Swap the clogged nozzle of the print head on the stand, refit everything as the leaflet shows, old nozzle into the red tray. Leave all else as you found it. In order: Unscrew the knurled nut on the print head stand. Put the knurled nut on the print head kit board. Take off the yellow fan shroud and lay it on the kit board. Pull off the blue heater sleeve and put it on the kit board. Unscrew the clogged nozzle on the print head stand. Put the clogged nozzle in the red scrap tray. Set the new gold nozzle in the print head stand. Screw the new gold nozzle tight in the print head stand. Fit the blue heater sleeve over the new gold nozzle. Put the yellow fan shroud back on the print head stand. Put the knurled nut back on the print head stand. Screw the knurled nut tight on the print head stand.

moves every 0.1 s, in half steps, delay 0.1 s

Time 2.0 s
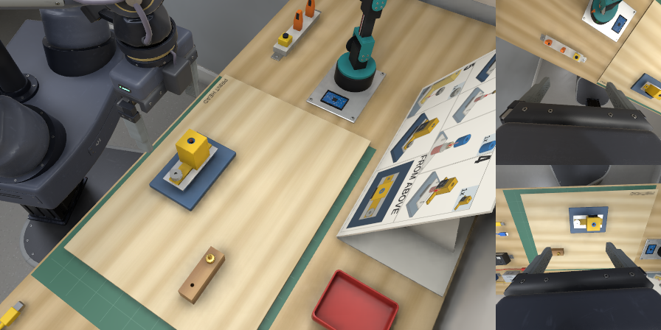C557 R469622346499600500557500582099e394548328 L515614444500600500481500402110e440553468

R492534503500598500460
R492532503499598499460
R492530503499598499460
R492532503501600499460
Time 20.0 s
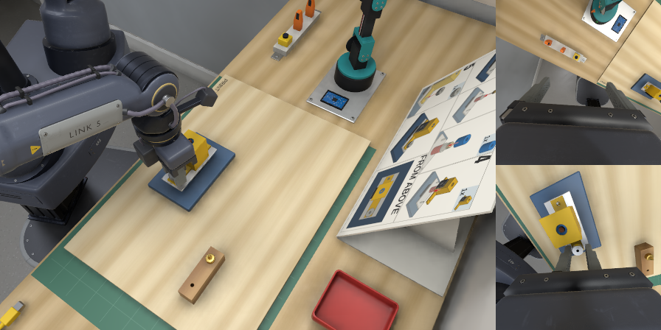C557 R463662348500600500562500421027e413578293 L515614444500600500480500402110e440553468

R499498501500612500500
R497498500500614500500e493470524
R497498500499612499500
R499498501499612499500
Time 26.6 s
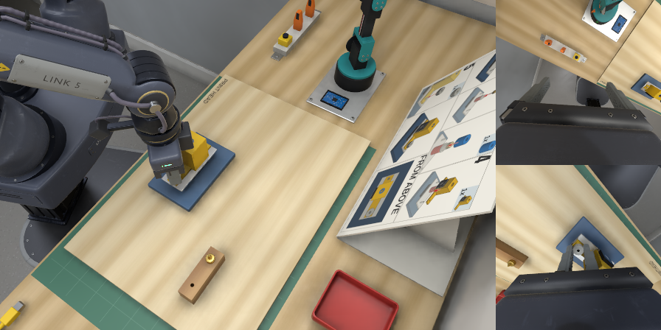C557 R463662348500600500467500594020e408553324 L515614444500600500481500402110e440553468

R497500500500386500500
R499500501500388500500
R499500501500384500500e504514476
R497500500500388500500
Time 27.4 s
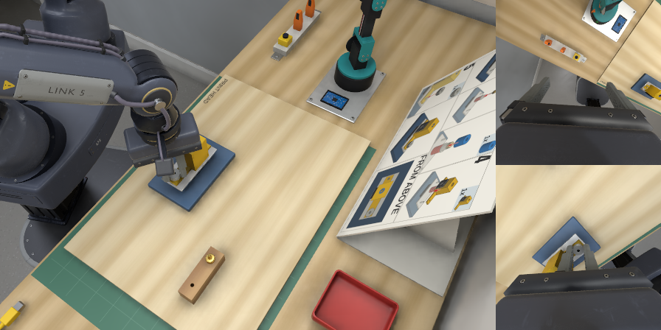C557 R463662348500600500405500468020e409557316 L515614444500600500480500402110e440553468

R497500500500386500500
R497500500500386500500
R499500501500388500500e505524466
R499500501500390500500
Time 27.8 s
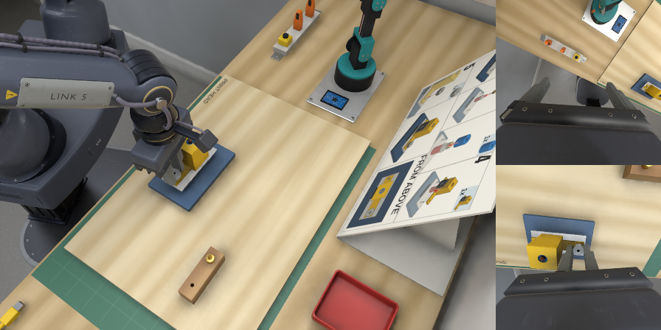C557 R463662348500600499461500408020e409560311 L515614444500600500480500402110e440553468

R499500501500404500500
R499500501500434500500
R499500501500452500500
R497500500501456501500e509528470
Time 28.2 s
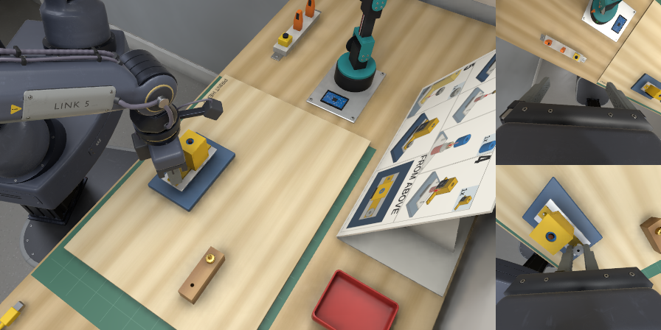C557 R463662348500600500537499407020e410564306 L515614444500600500480500402110e440553468

R496502501501454501500e520576428
R497500500500466500500e523594419
R500500500501484499500
hold
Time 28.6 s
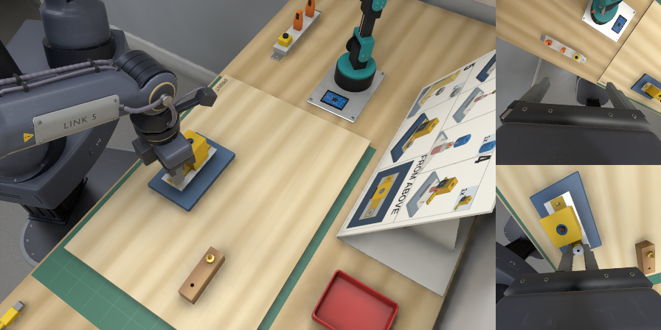C557 R463662348500600500563500422020e412576295 L515614444500600500481500402110e440553468

hold
hold
R500500500500502500515
R500500500500502500507
hold
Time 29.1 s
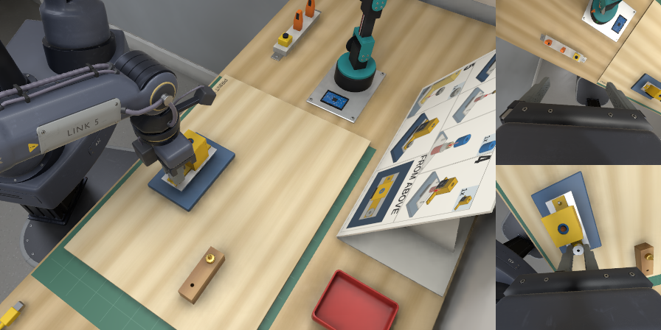C557 R463662348500600500564500423020e413578293 L515614444500600500480500402110e440553468

hold
hold
hold
R497498500500524500500
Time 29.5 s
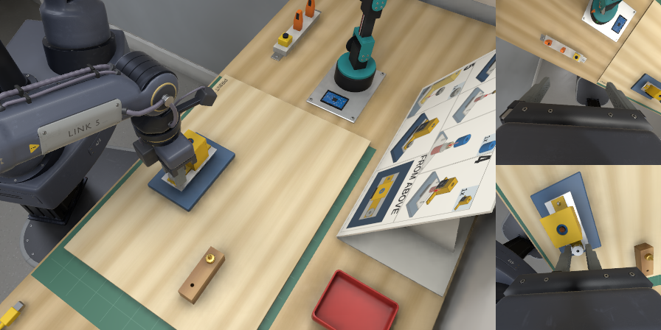C557 R463662348500600500564500423027e413578293 L515614444500600500480500402110e440553468

R497498500500568500500
R499498501500600500500e495474520
R499498501500612500500
R497498500500614500500
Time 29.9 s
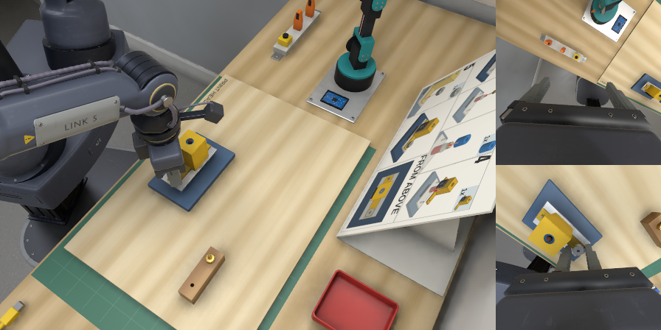C557 R463662348500600500516500401027e412574296 L515614444500600500481500402110e440553468

R499498501500612500500
R499498501500612500500e496476524
R499498501500612500500
R497498500499614499500
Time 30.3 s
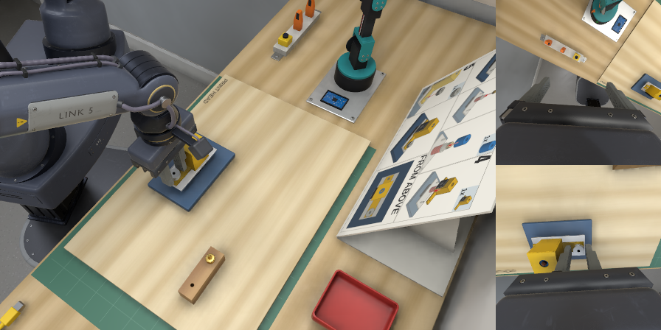C557 R463662348500600500438500422027e411568302 L515614444500600500481500402110e440553468

R497498500500612500500
R497498500500610500500
R500498500500612500500e500486520
R499500501500612500500
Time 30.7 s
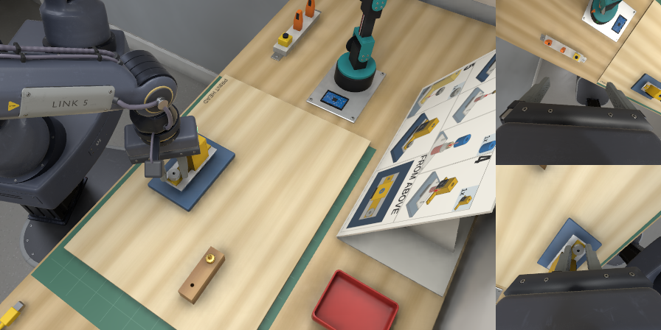C557 R463662348500600500400500493027e409562308 L515614444500600500480500402110e440553468

R500500500500614500500
R497498500500612500500
R499498501500612500500
R497498500500614500500
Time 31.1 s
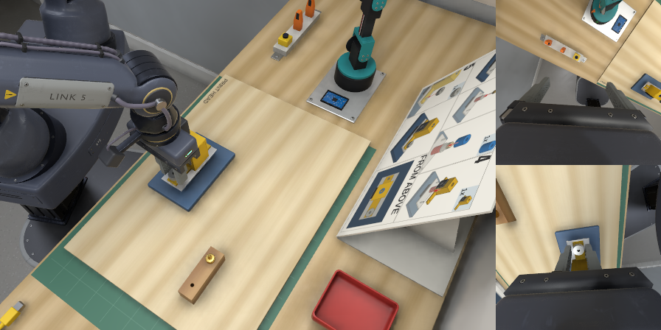C557 R463662348500600500428500570027e409559312 L515614444500600500480500402110e440553468

R499498499500612500500e500492514
R497498500500612500500
R499500501500614500500
R499500501500610500500
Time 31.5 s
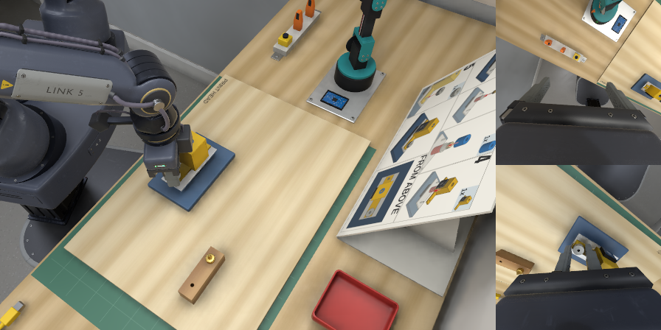C557 R463662348500600500503500600027e408556316 L515614444500600500480500402110e440553468

R500498500500614500500
R499498499500612500500
R497498500500614500500
R499500501500612500500
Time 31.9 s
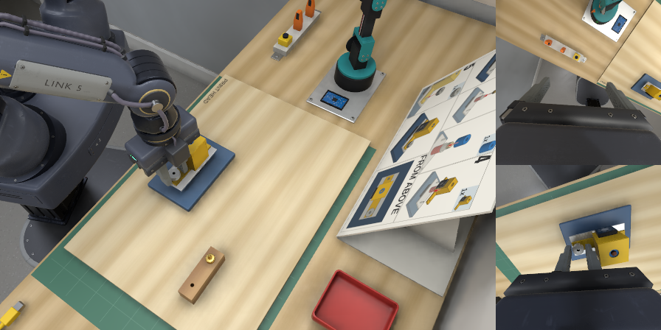C557 R463662348500600500569500572027e408554321 L515614444500600500480500402110e440553468

R499500501500612500500e502496513
R499498501500614500500
R497498500500610500500
R499498499500612500500
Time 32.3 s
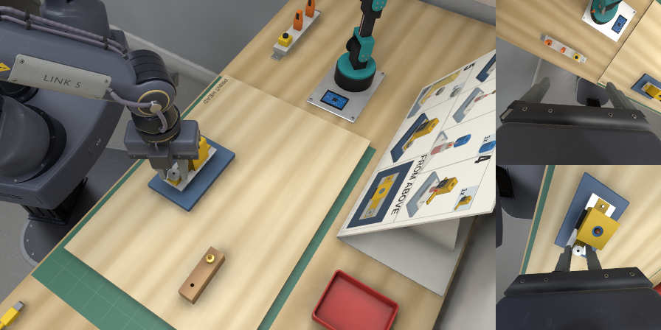C557 R463662348500600500600500497027e408553324 L515614444500600500481500402110e440553468

R499500499499614499500
R500500500499596499500
R499498501500566500500
R497498500500548500500
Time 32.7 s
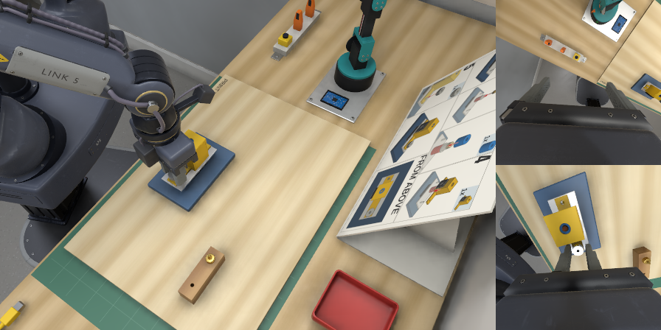C557 R463662348500600500564500423027e408551328 L515614444500600500481500402110e440553468

R497498500500540500500
R497500500500538500500e503492525
R499500501500538500500e504486554
R499498501500526500500e502488549
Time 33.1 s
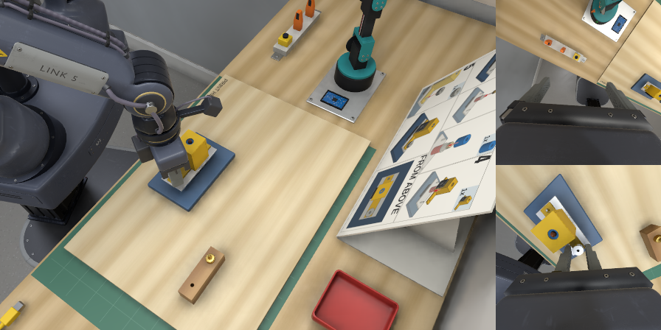C557 R463662348500600500538500408027e408550331 L515614444500600500480500402110e440553468

hold
hold
hold
R499500499499500499473
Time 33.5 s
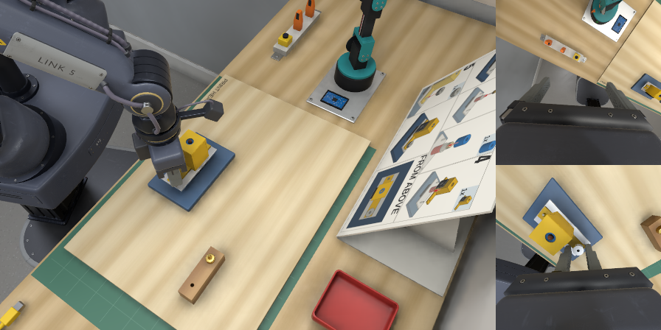C557 R463662348500600500531500405027e408548338 L515614444500600500480500402110e440553468

R499502499e503498508
Re503498508
hold
hold
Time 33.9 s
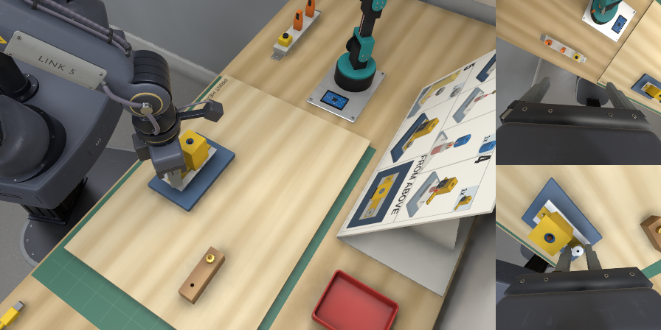C557 R463662348500600500530500405021e408548339 L515614444500600500480500402110e440553468

hold
hold
R499498499500492500500
R499498499500454500500
R499498499500412500500
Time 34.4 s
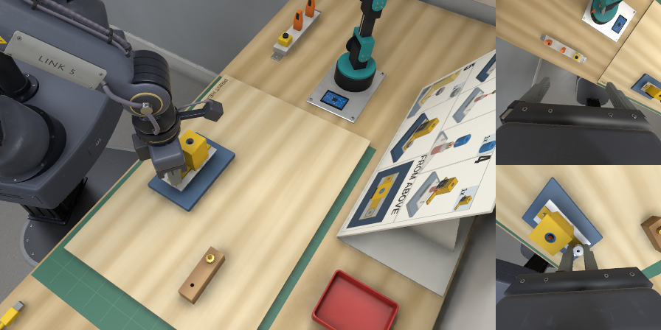C557 R463662348500600500533500405019e408548338 L515614444500600500481500402110e440553468

R499498499500390500500
R499498499500388500500
R497498500500386500500
R497498500500388500500
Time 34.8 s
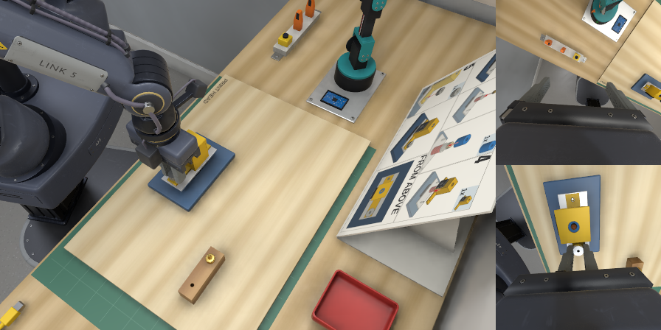C557 R463662348500600500582500442019e408549334 L515614444500600500480500402110e440553468

R497498500500386500500
R499498499500388500500
R499498499500388500500
R499498499500388500500
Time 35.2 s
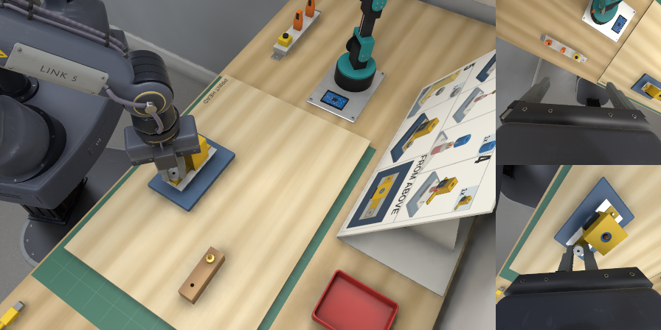C557 R463662348500600500595500532019e408550330 L515614444500600500480500402110e440553468

R499498499500386500500
R499498499500386500500
R499498499500388500500
R499498499500388500500
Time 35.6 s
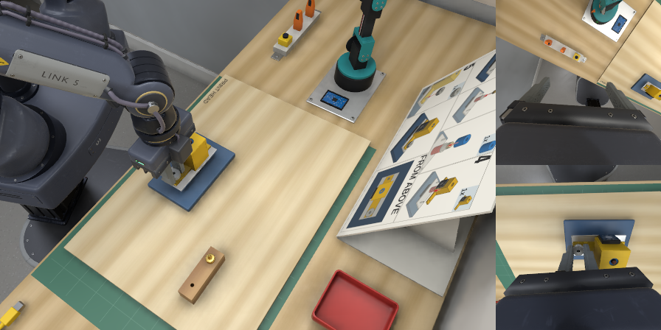C557 R463662348500600500540500592019e408552326 L515614444500600500481500402110e440553468

R499498499500386500500
R499498499500386500500
R499496499500386500500
R499496499500388500500
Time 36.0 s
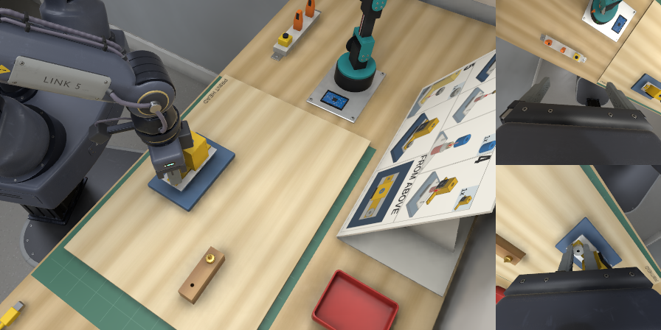C557 R463662348500600500460500591019e408553323 L515614444500600500480500402110e440553468

R499496499500388500500
R499496499500386500500
R499496499500388500500
R499496499500386500500
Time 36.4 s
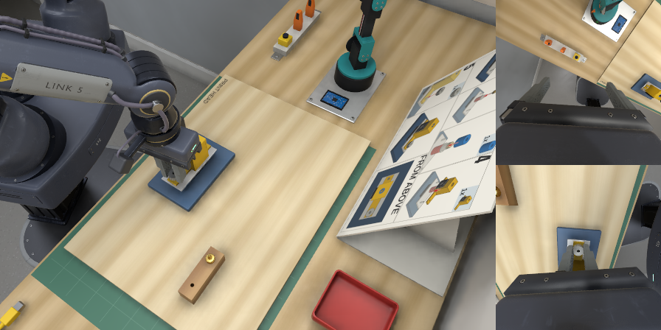C557 R463662348500600500409500542019e408555319 L515614444500600500481500402110e440553468

R499496501499390499500
R499496501500386500500
R499496499500386500500
R499496499500388500500
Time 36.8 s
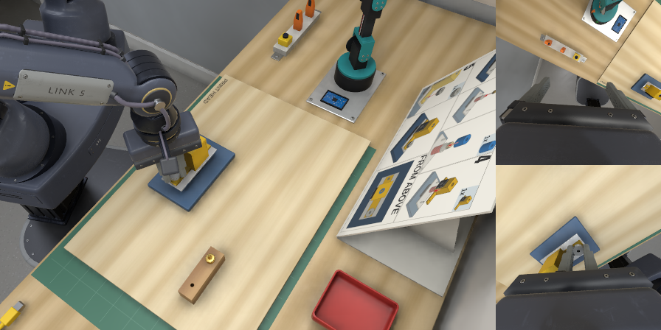C557 R463662348500600500413499451019e409557315 L515614444500600500480500402110e440553468

R497494500500386500500e501516473
R497498500500388500500
R499498501501386499500e504524467
R499498501500392500500
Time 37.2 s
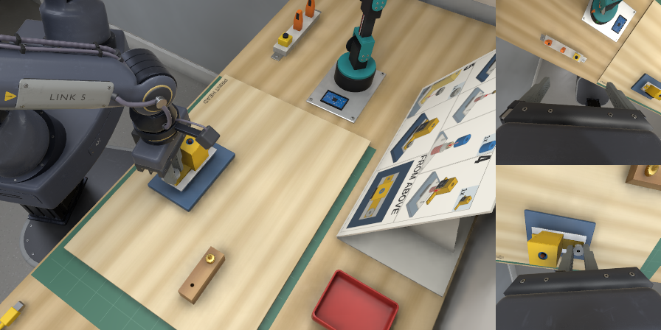C557 R463661347500600499478500403019e409560310 L515614444500600500480500402110e440553468

R497498500500418500500
R497500500500442500500
R497500500500454500500e504516484
R499500501501454501500e513546455
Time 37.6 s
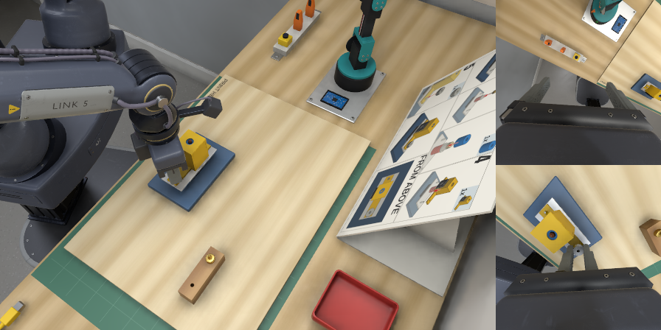C557 R463661347500600500535500406019e409564306 L515614444500600500480500402110e440553468

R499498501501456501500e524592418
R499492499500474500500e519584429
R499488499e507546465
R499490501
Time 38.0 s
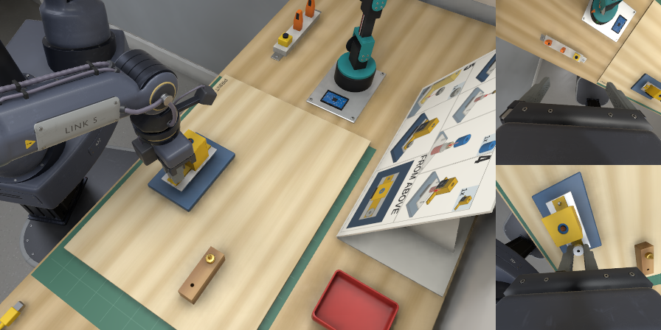C557 R463661347500600500564500423019e412577293 L515614444500600500480500402110e440553468

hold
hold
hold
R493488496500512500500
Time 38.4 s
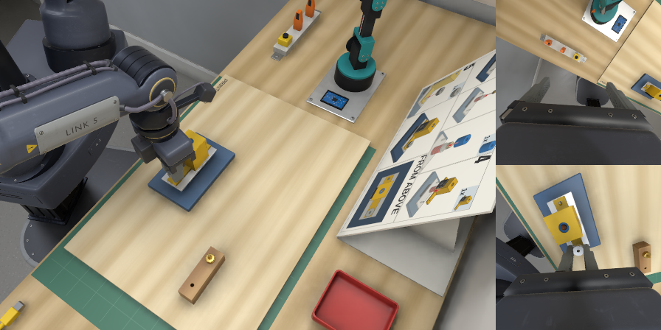C557 R463660348500600500564500423019e412579293 L515614444500600500480500402110e440553468

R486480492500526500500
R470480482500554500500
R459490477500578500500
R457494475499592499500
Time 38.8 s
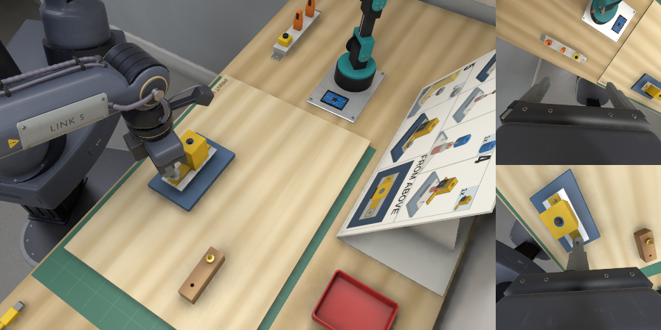C557 R461657346500600500553500415000e407574294 L515614444500600500480500402110e440553468

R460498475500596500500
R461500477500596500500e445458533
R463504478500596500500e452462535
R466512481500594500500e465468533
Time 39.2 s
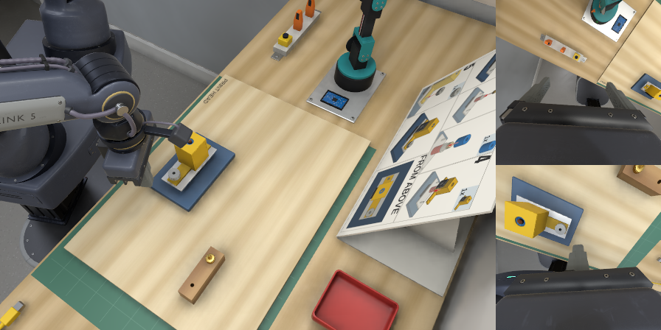C557 R452657340500600500480500402000e394563301 L515614444500600500481500402110e440553468

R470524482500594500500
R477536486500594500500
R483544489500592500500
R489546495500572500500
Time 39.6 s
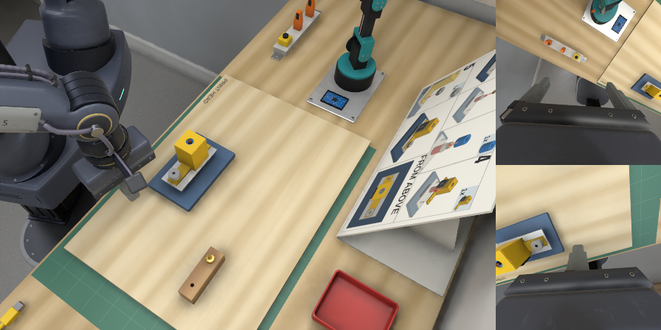C557 R446660337500600500427500431000e389558306 L515614444500600500481500402110e440553468

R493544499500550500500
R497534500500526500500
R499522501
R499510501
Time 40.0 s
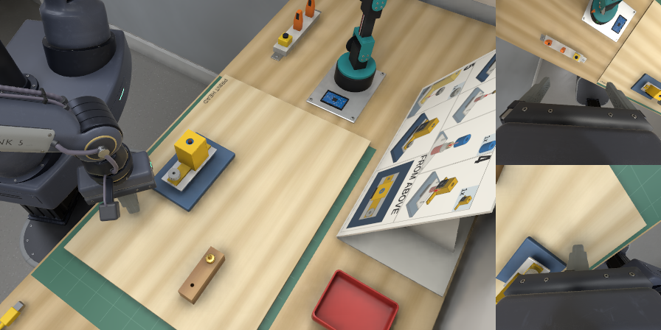C557 R444671336500600500404500473000e395561304 L515614444500600500480500402110e440553468

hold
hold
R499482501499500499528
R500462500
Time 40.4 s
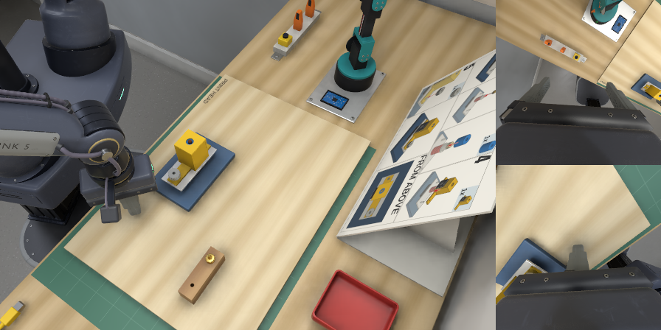C557 R444672336500600500404500473000e396562303 L515614444500600500480500402110e440553468

R501434501
R507412504
R524406515
R544414529e503498506
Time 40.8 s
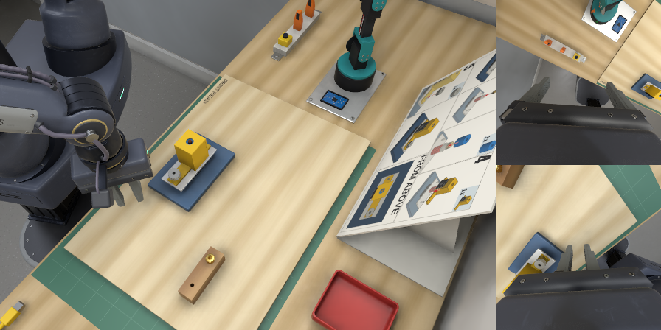C557 R445662336500600499404500473022e387555312 L515614444500600500480500402110e440553468

R564446543
R574478550
R561500543
R540504528
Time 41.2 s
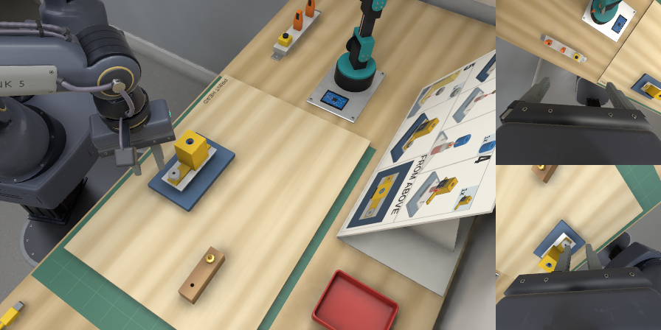C557 R456648343500600500404500473028e395558308 L515614444500600500481500402110e441553468

R516504512
R504500504
hold
hold
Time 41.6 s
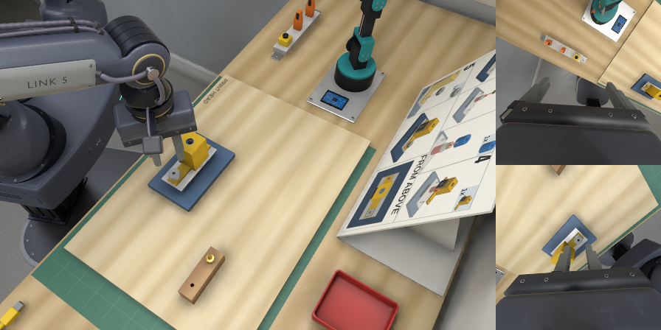C557 R463648348500600500404500473028e403561306 L515614444500600500480500402110e440553468

R497514500
R497530500
R497548500
R500554500500500500500
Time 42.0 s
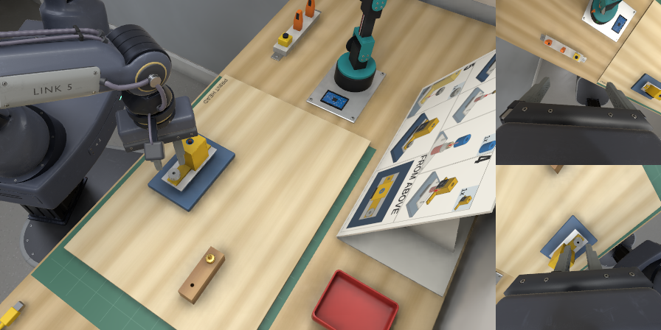C557 R463653347500600500404500473028e404562306 L515614444500600500481500402110e440553468

R500546500
R499530501
R496516501
R497504500
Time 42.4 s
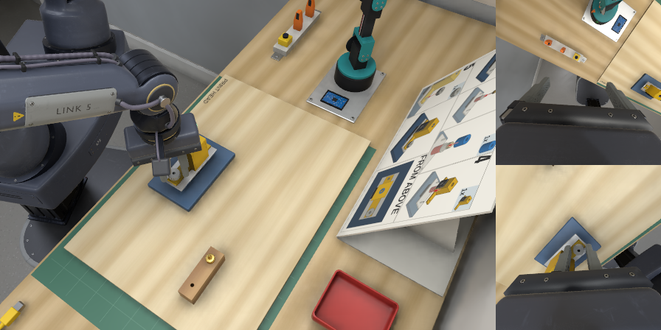C557 R463662347500600500404500473028e410566304 L515614444500600500481500402110e440553468

hold
hold
R500498500500500500472
hold
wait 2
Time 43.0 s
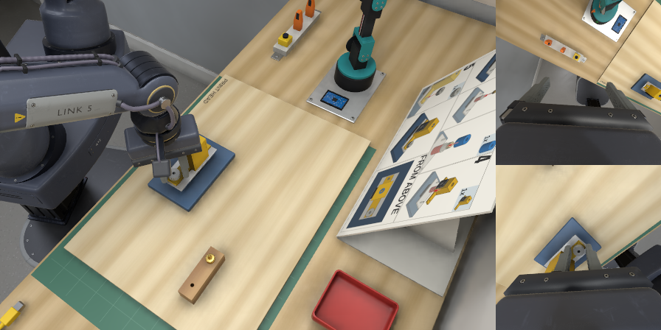C557 R463662347500600500404500473028e410566304 L515614444500600500481500402110e440553468

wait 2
R499494501
R499488501
R499484501
hold
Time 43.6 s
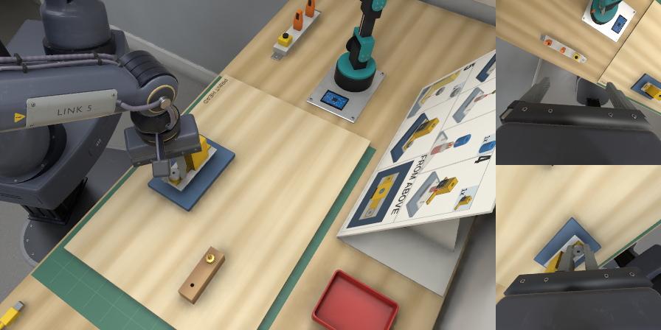C557 R463662347499600499404499473020e410566304 L515614444500600500481500402110e440553468

hold
hold
hold
hold
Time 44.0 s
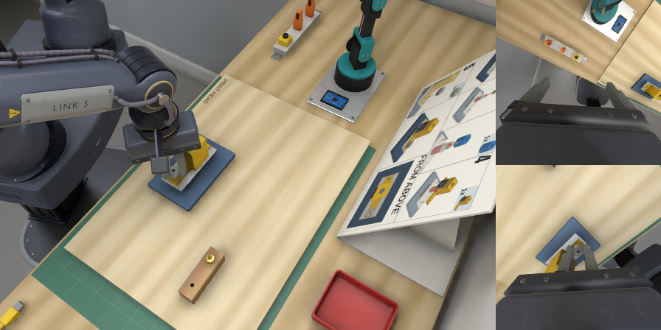C557 R463660347500600500404500473020e409565304 L515614444500600500480500402110e440553468

R491488497500506500500
R483478492500518500500
R463478481500540500500
R444488468500564500500
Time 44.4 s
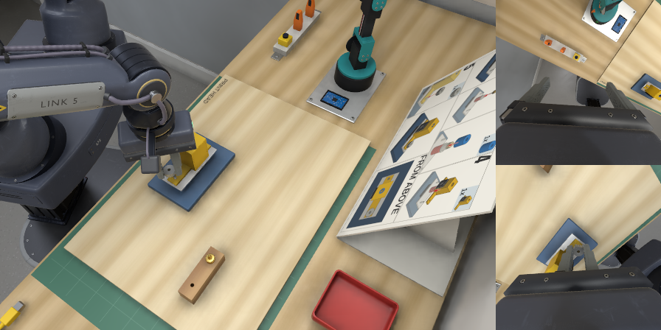C557 R461657346500600500402500482020e406563305 L515614444500600500481500402110e440553468

R436498460500582500500
R437510461500588500500
R450534468500590500500e468486516
R461554477500584500500e503504491
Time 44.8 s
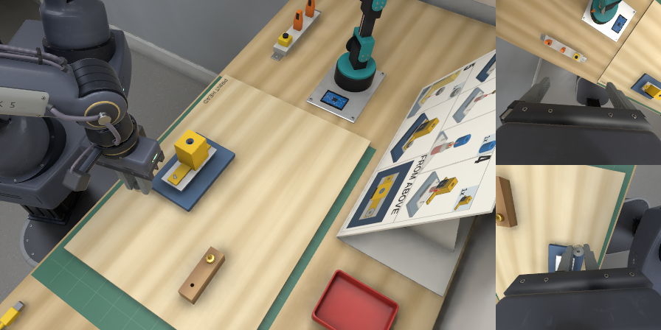C557 R448658338500600499409500542020e391554312 L515614444500600500480500402110e440553468

R479558488501560501500e527516478
R490552496500536500500
R497538500500516500500
R497522500
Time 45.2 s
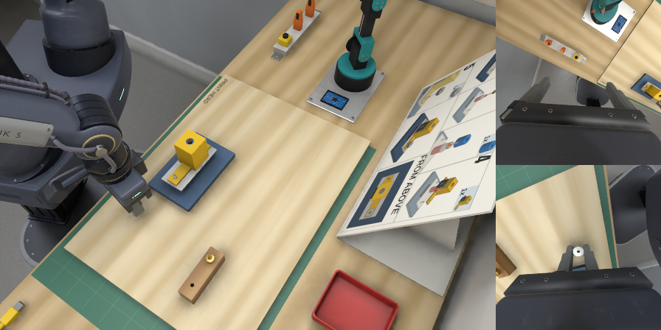C557 R444671336499600500432499573020e394557309 L515614444500600500481500402110e440553468

hold
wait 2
R499500501500500500538
hold
hold
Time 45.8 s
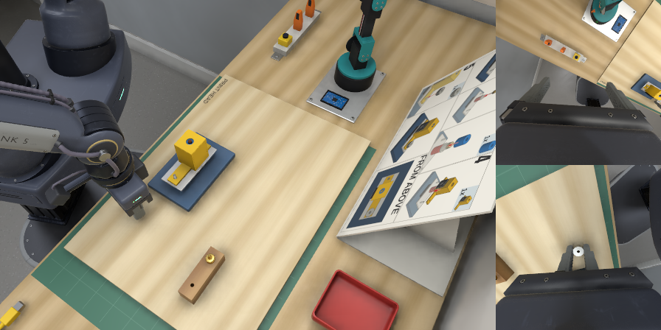C557 R444672336499600500433499574020e397558308 L515614444500600500480500402110e440553468

hold
hold
hold
hold
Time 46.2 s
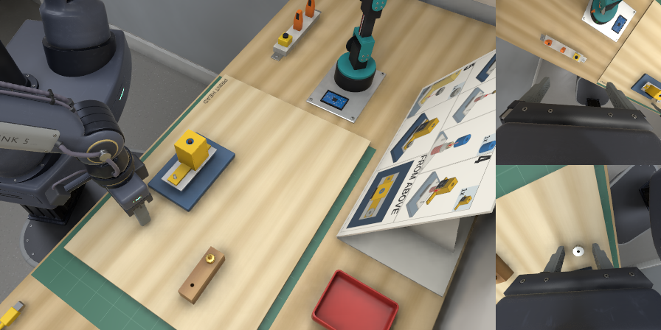C557 R444673336499600500433499574058e397558308 L515614444500600500480500402110e440553468

hold
R500496500
R500482500499502499500
R500462500499506499500
R501434504500528500500
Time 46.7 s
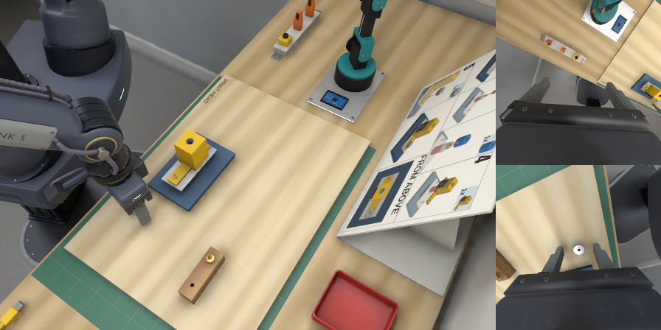C557 R444670336500600500433500575058e396557309 L515614444500600500480500402110e440553468

R506412508500552500500
R522406524500576500500
R539416540500592500500
R556448551501596501500
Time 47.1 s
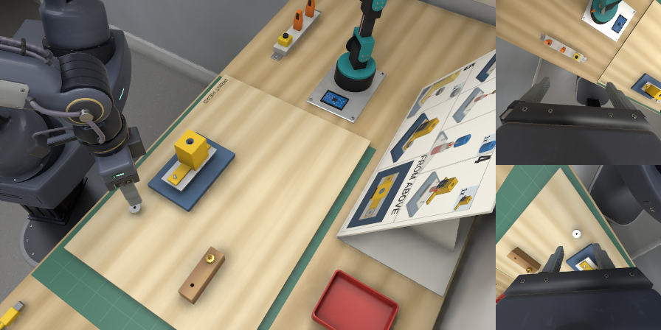C557 R448652339500600500471500596058e386551318 L515614444500600500481500402110e440553468

R566478558501592501500
R573494563500586500500
R576500565500580500500e603530491
R562504554501560499500
